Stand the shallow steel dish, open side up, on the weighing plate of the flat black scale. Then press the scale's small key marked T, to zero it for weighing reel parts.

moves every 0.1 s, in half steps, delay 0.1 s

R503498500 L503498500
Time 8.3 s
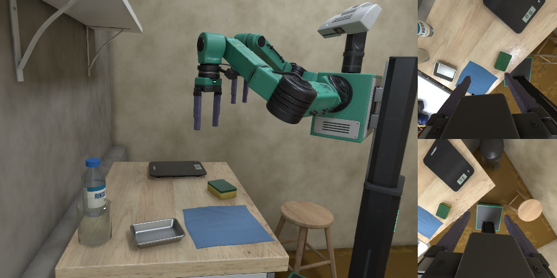C513 R534528547500600500560500580080e596498576 L502539463500600500560500580080e550511415

L502504486502502503500
L502516463503508508500
R504498499 L501528442504514512500e544552475
L500538423505518516484e563562470
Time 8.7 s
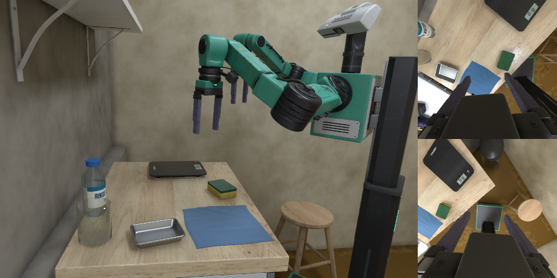C513 R534528547500600500560500580080e596498575 L501542457496600502563501578080e553515413

L500544413506522521500e574566475
L498548414507524522487e581566482
L496548418508526524500
L494548419508526524487
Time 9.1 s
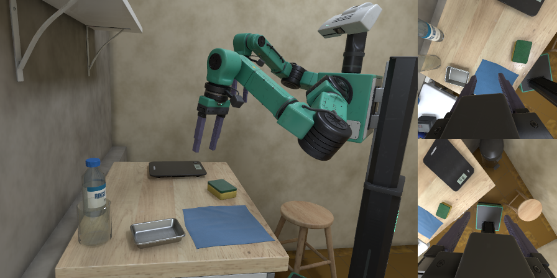C513 R534528547500600500560500580080e596498575 L500552439482598510575507566051e569529408

L492550423508526524500
L490554427506526525488
L489558428506526525500
L487564432508526524500
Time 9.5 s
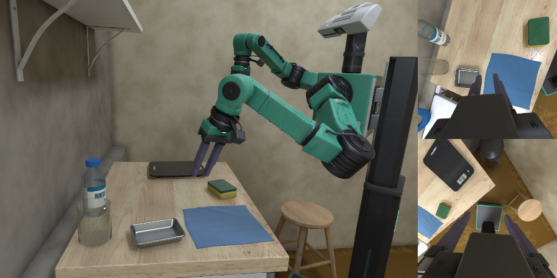C513 R534528547500600500560500580080e596498576 L498564422468592522584517551026e584540409

L486566441507522522500
L484568449506518518500
L487558462504514515500
L488540477
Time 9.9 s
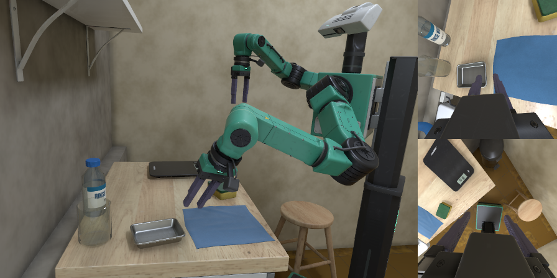C513 R534528547500600500560500580080e596498576 L494581409459585534589528537026e588546412

L492520486
hold
hold
L503498500501500502500
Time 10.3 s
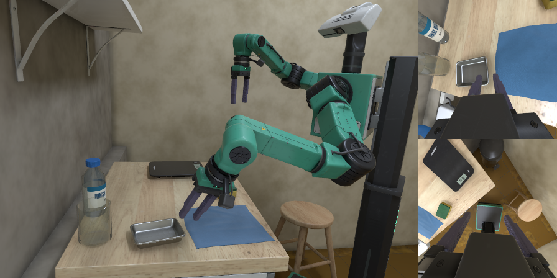C513 R534528547500600500560500580080e596498576 L493584407458585533588529536026e587546412

hold
hold
L495510506
L485530514500500500490
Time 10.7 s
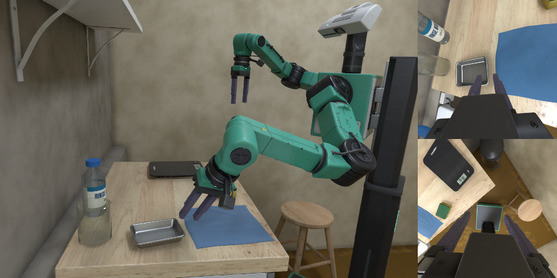C513 R534528547500600500560500580080e596498576 L493584407458584534588530537026e587546412

L480542517
L479540518
L484528512e490498500
L493516508498498501500
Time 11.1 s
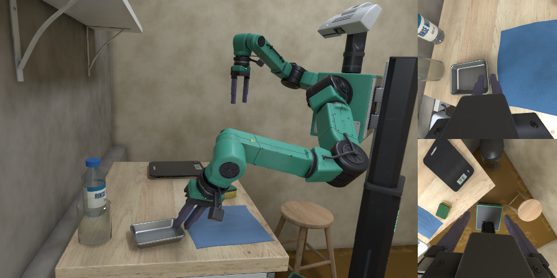C513 R534528547500600500560500580080e596498576 L488593411458584534588529536016e584547413

L500506503
hold
hold
L503498500500500500484
hold
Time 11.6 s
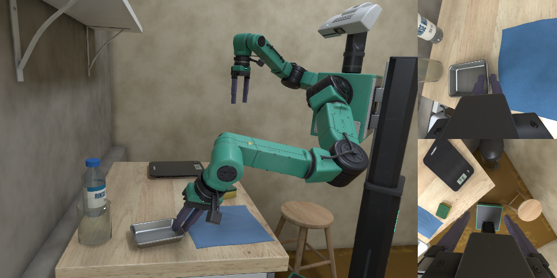C513 R534528547500600500560500580080e596498576 L487595411458584533588530537016e584547413

hold
hold
L502492503
L502472509
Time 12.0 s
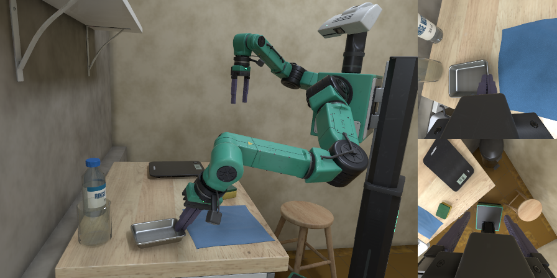C513 R534528547500600500560500580080e596498576 L488595411458584533588529537001e584547413

L502448519
L500434543500502500500
L499434566
L498454584500504500500
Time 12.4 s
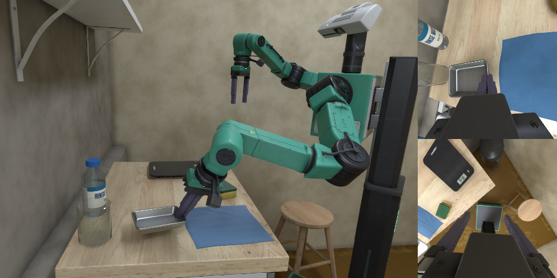C513 R534528547500600500560500580080e596498576 L487584418458584533588529536001e584546413

L496476598501506502500
L496488605501506502500
L499494606501506502500
L499496606503506500500
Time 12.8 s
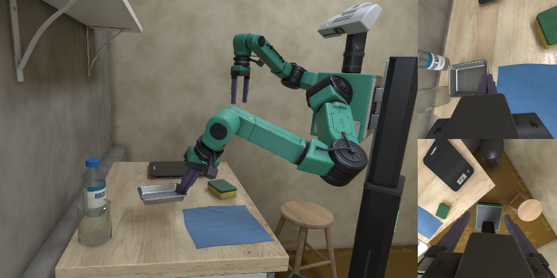C513 R534528547500600500560500580080e596498575 L486579436459585534589530534001e583547413

L496494608503506500500
L496494608500506500500
L499496608500506500500
L500498607501506502500
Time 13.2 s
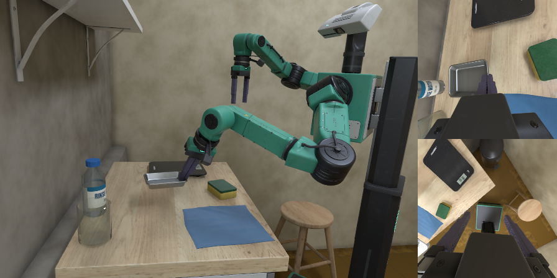C513 R534528547500600500560500580080e596498575 L485579460461585536591529530001e577546414

L500498607501506502500e446478505
L502498609501506502500
L500498607503506500500
L496500605503506500500
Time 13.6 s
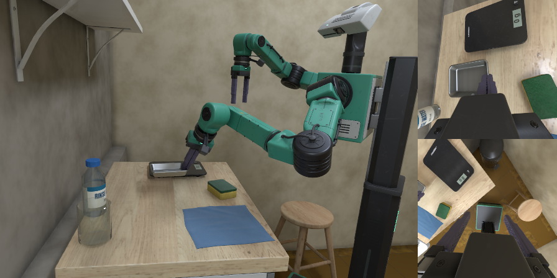C513 R534528547500600500560500580080e596498576 L485579484462585537592529526001e565542416

L494502602501506502500e430476537
L490504597e443510558
L492508599501504502500
L495516596
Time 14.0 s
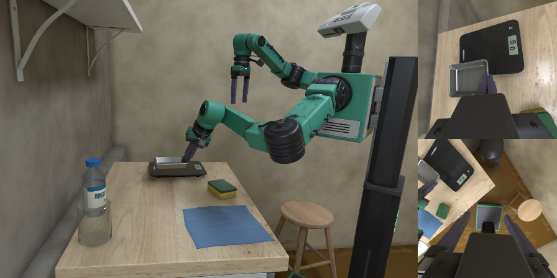C513 R534528547500600500560500580080e596498576 L483581509464585539593529523001e548541429

L499524588502504503500
L502522566
L504516542501500502500
L503508520
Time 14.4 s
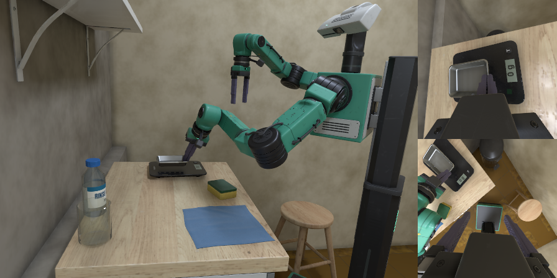C513 R534528547500600500560500580080e596498576 L482585525464585540593529521001e545547440

hold
hold
hold
hold
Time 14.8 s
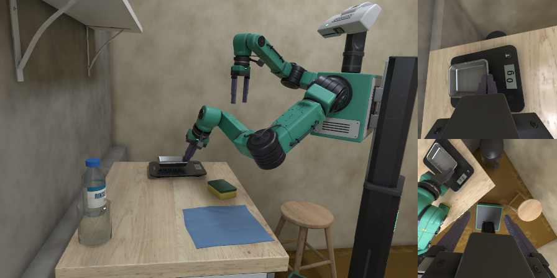C513 R534528547500600500560500580080e596498576 L482587527464584540593529521001e545548442

hold
L504496499
hold
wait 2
L504508502
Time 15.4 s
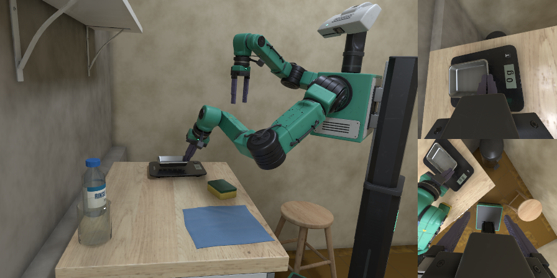C513 R534528547500600500560500580080e596498576 L482586527464584540593529521001e545548442

L505518504
L502516503
L501506502500500500515
hold
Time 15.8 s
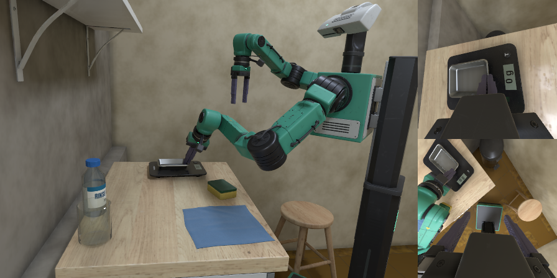C513 R534528547500600500560500580080e596498576 L483590528464584540593529521001e545549443

hold
hold
L504494499
L511474502500500497500
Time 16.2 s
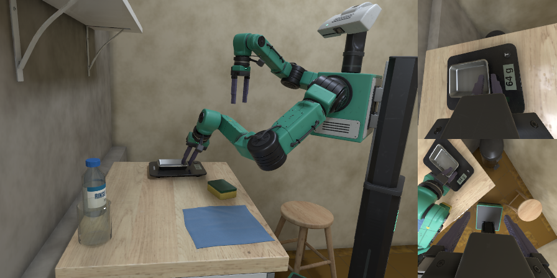C513 R534528547500600500560500580080e596498576 L483590528464584540593529521016e545549443

L520454510498500491500
L528450531496500481500
L534462555493498470484
L532496566493498468500
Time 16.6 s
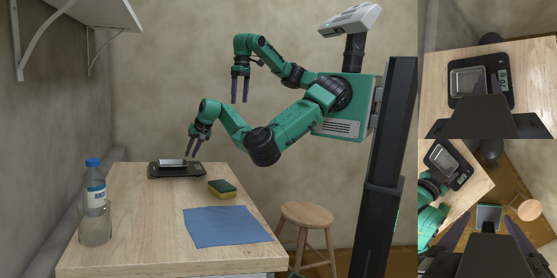C513 R534527547500600500560500580080e596498576 L487581532473588538596520521016e543548447

L527528562493500470500
L521536542494500479500
L514530522498500487500
L508518507
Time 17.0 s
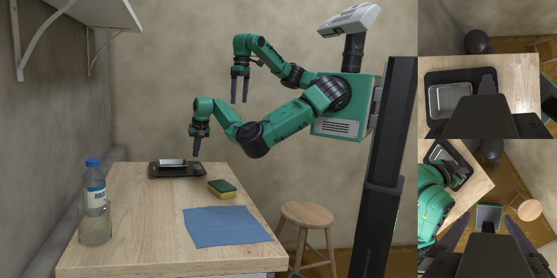C513 R534528547500600500560500580080e596498575 L492588544492594533598500521000e539547465

hold
hold
hold
L502506499
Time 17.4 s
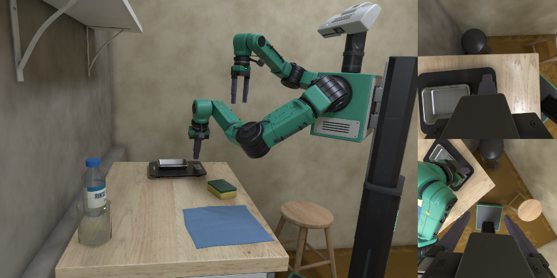C513 R534528547500600500560500580080e596498576 L492588544493594534598500521000e539547465

L502514499
L503516500
L503514500
L503508500
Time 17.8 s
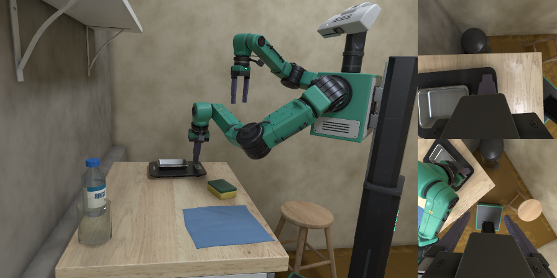C513 R534528547500600500560500580080e596498576 L492592544493594534598500521000e540548465

L503498500
L503480500
L503460500
L503440498
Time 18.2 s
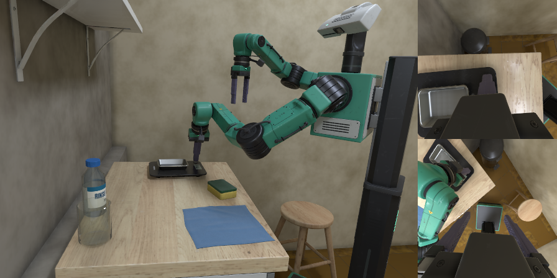C513 R534528547500600500560500580080e596498575 L492590544493594534598500521000e540548465

L504430495500500500527
L504428489
L507432482500500500540
L509440478500500500529
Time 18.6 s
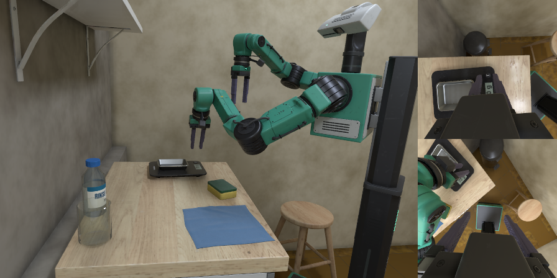C513 R534528547500600500560500580080e596498575 L492575543492594534598500521038e537544464

L510452477499500498540
L508466481
L505478484
hold
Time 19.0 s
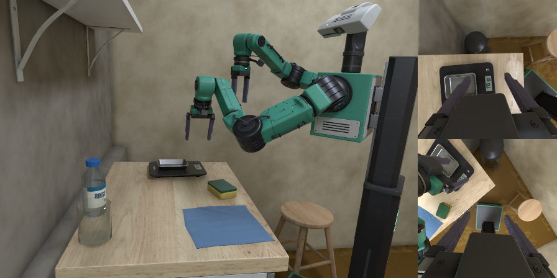C513 R534528547500600500560500580080e596498575 L494566538492594534598500522080e536542462

L503496498
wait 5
L504498502
hold
L503498500
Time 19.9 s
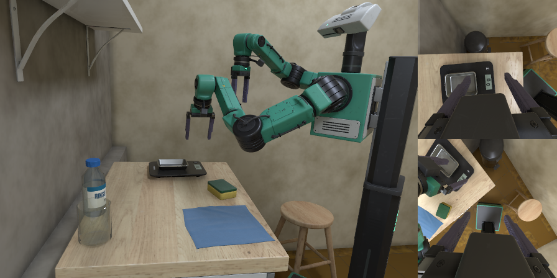C513 R534528547500600500560500580080e596498575 L494565537493594534598500521080e536541461

hold
hold
hold
hold
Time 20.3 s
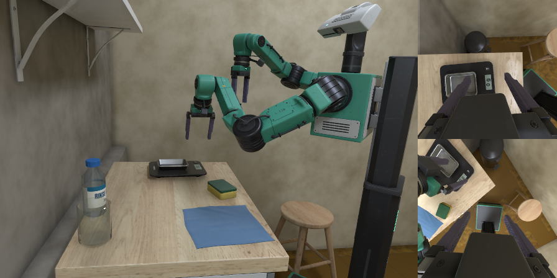C513 R534528547500600500560500580080e596498575 L494565537493594534598500521080e536541461

hold
hold
hold
hold
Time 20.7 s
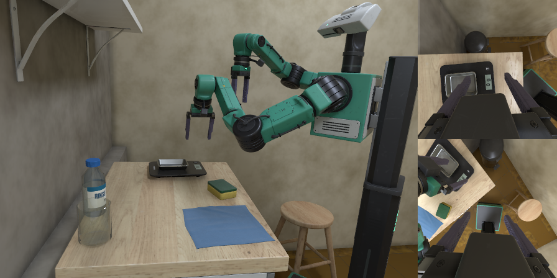C513 R534528547500600500560500580080e596498575 L494565537493594534598500521080e536541461

done
